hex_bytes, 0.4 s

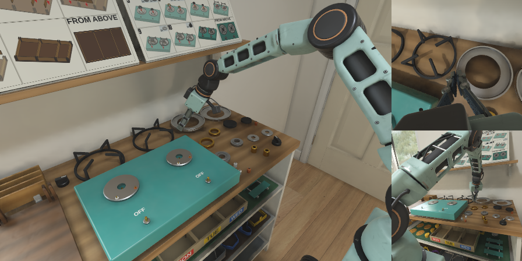R -68 466 778, -47 87 17, 34 0 94, 3. Base. Camera 1291, -1 53 85, 100 2 0

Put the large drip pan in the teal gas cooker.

8587D870C800800800FFF800800800
